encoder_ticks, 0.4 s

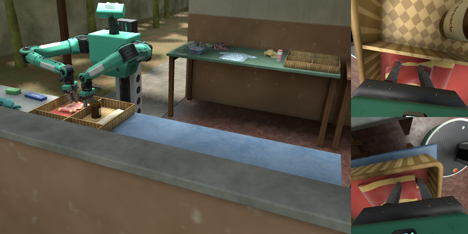R joints 83 42 -98 127 78 -75 -4, 428 -113 34, 0 14 -99, -100 2 0, 44. L joints 104 17 -122 115 91 -59 3, 453 28 22, 0 0 -100, 100 -2 0, 46. Torso joints 555. Base. Camera 2147 1338 903, -84 -34 -41, -39 92 2
2988,2530,932,3490,2938,1193,2007,44,3236,2236,659,3352,3088,1375,2081,46,555,0,0,2048

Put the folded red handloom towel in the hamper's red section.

2997,2529,929,3492,2944,1192,2009,44,3240,2237,661,3358,3089,1372,2085,46,554,0,0,2048
